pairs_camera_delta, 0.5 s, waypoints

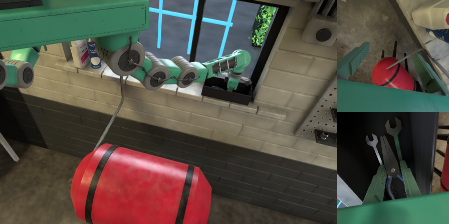R 334 -98 1395, -7 67 74, -25 70 -67, 32. L -548 -329 1237, -7 68 73, 91 -25 32, 104. Base. Camera 937, 7 -68 -73

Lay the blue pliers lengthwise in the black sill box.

R: position x=+1 y=-12 z=-12 rotation rx=+0.0 ry=+0.2 rz=-0.3 grip=+6 | L: position x=+0 y=+0 z=+0
